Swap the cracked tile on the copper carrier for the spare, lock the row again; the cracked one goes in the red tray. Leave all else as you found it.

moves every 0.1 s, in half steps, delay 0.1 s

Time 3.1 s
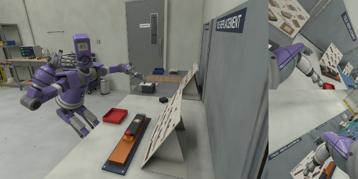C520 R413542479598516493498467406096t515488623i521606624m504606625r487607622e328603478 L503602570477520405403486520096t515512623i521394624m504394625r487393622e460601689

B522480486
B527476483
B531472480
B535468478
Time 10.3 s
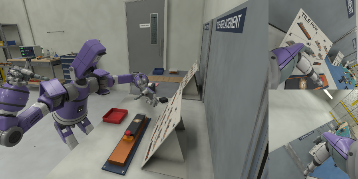C520 R400543393593516468474467409096t515488623i523606624m506606625r490540566e345612402 L510602458454520414411486544096t515512623i523394624m506394625r490460566e499601583

Re561502489
hold
hold
hold
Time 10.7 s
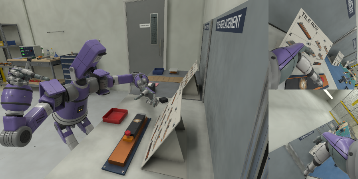C520 R400543393593516468474467409096t515488623i523606624m506606625r490540566e357612400 L510602458454520414411486544096t515512623i523394624m506394625r490460566e499601583

hold
R519514494504502507500t500502501i500495501m500498500e484496503 L499504503504498494500t500498501i500505501m500502500
R540528487509504514500t500507501i500489501m500492500e462490506 L495510504511498488500t500493501i500511501m500508500
R561540480512508519500t500511501i500486501m500488500e441478506 L492514507518496484500t500489501i500514501m500512500
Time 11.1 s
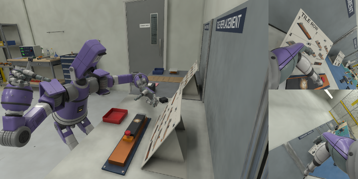C520 R404546392592522467474469409095t515491624i523599625m506603625r490540566e353611400 L510603458455525414411488543095t515509624i523401625m506397625r490460566e499600583

R575550478516508524500t500513501i501488500m500488500e441456506 L490518507522496478500t500487501i501511500m500512500
R584558475519510527500t500512500i501489500m500488500e463444502 L489520510526496475500t500493500i501504500m500505500
R584558473519510527500t500511500i500489500m500488500e506450494 L489522510526496475500t500496500i500502500m500505500
R586560474519510527500t500512500i500489500m500488500e546464487 L488522508526494475500t500495500i500503500
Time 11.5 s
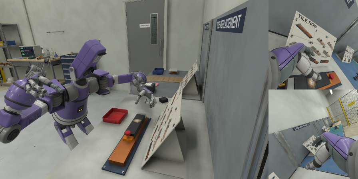C520 R421558386583543464473476407063t515507624i524583626m506586625r490540566e347602400 L508608460464547419408497539073t515497624i524411626m506408625r490460566e499599583

R587562478520510529500t500512500i500495500m500489500e567466487 L488522508526494475500t501479499i499511500m500511499r500500498
R588562486521510531500t500503500i500496500m500495500e572462489 L488522508526494475500t500497500i500501500m500502500r500500499
R586562493521510531500t500503500m500496500e572458494 L488522508526496475500t500505500i500496500r500500501
R583562503520510529500t500502500i500497500e569454499 L487522506526496475500t499510500r500500501
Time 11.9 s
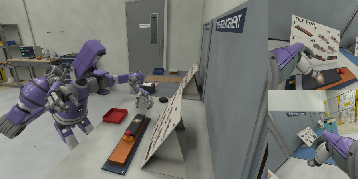C520 R437571383570563466470483406046t515515625i524576626m506577625r490540566e358596398 L506613462477565427407506535058t516488625i524416626m506414625r490460565e500598581

R581562510520510529500t501518497i499491498m500491498r500500498e568448503 L487522506526494475500
R578562521520510529500t500501500i500499500m500499500r501500500 L487522506526494477500
R574564529518512530500t500497500i500503500m500502500r500500501e571432519 L490518507522496478500
R574566539519512532500t499493501r500500501e574428527 L491518505519498481500
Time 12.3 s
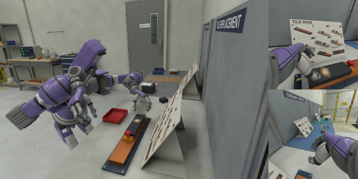C520 R453585386552581473466490407034t515523624i523572625m506572625r490540566e373586399 L504618464492580440407516534068t515495624i524412626m506412625r490460566e503597575

R568562547520512529500e583438534 L493512504513498487500
R565564557522510529500e591454540 L494506502508498493500
R562562562520510529500e589462547
R561564564520508529500e596470555 L500500500
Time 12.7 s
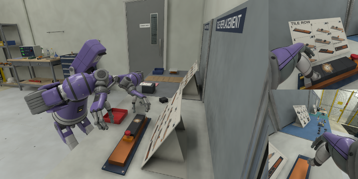C520 R468601398527595483458496409042t515518624i524575625m506575625r490540566e396571409 L503621465500585447408521534068t515495624i524412626m506412625r490460566e504596570

R559562565519508527500e592474563
R557560566519510525500e590478572
R553556561517510526500e588490577
R543542547513506521500e571506563
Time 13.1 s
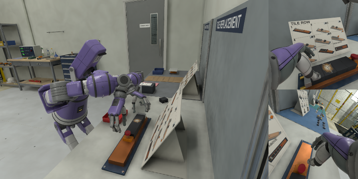C520 R480614412507600495452499412042t515518624i524575625m506575625r490540566e415567423 L503621465500585447408521534068t515495624i524412626m506412625r490460566e504596570

R533532536511504513500
R516518518
R504506505503500501500
R500500500500500500500
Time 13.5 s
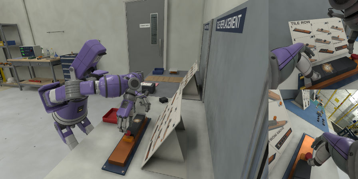C520 R484619417500600500450500413042t515518624i524575625m506575625r490540566e422569429 L503621465500585447408521534068t515495624i524412626m506412625r490460566e504596571

hold
R500500500
hold
hold
R503514503t500502500
